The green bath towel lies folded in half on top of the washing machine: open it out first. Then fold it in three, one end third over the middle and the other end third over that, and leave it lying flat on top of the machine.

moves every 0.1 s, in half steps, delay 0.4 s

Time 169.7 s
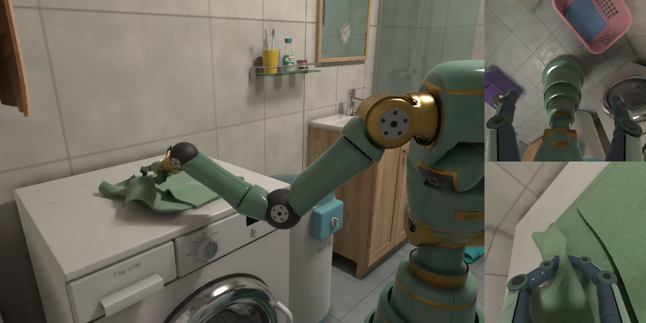C518 R436575458431548555571561536000t500493594i500504594e520579415 L605546332500600500400500507083t500550596i500451597e663526339

hold
hold
hold
R506496505497498501500
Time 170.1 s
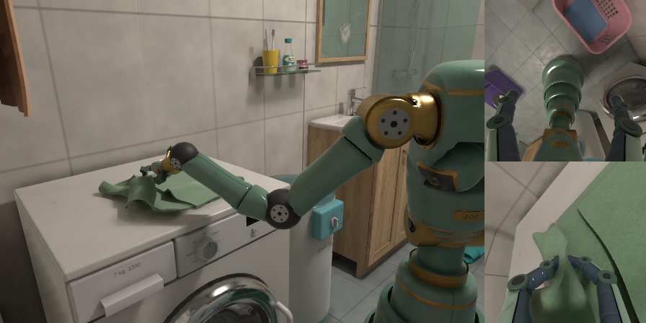C518 R436575458431548555571561535000t500493594i500504594e520579415 L605546332500600500400500507083t500550596i500451597e663526339

R511496510
R516496517498496504500
R519496520497494505500
R524496525495492506500
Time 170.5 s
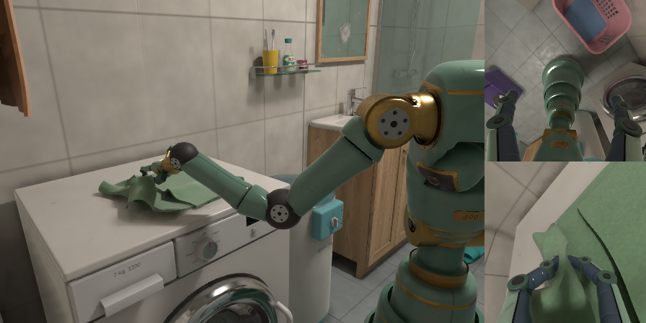C518 R437575458431548554570562535000t500493594i500504594e521579415 L605546332500600500400500507083t500550596i500451597e663526339

R526496528494490508500
R528496529495490506500
R528498529495490506500
R528500529495490506500
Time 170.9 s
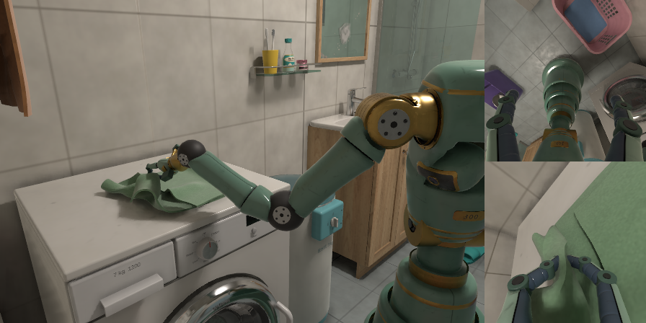C518 R440574462427547550567565537000t500494594i500504594e523582417 L605546332500600500400500507083t500550596i500451597e663526339

R528500529495490506500
R528500529494490504500e522512528
R528502529494490504500
R527502526494490504500
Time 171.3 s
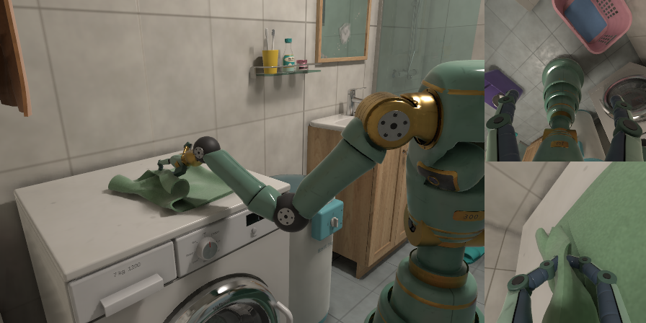C518 R446574468421545542560570539000t500494594i500504594e527584420 L605546332500600500400500507083t500550596i500451597e663526339

R525500523496490505500
R518500518496492503500
R514500513497494501500
hold
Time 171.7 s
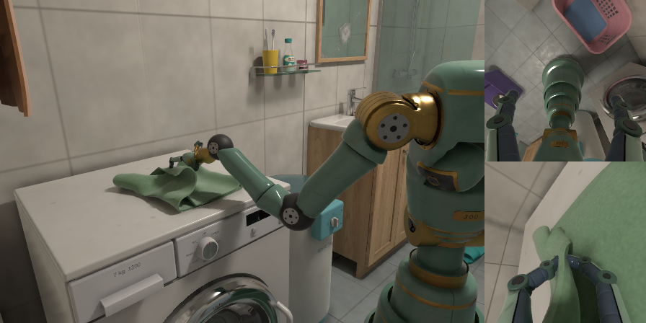C518 R451575473418544535556573540000t500493594i500504594e530586425 L605546332500600500400500507083t500550596i500451597e663526339

hold
hold
hold
hold
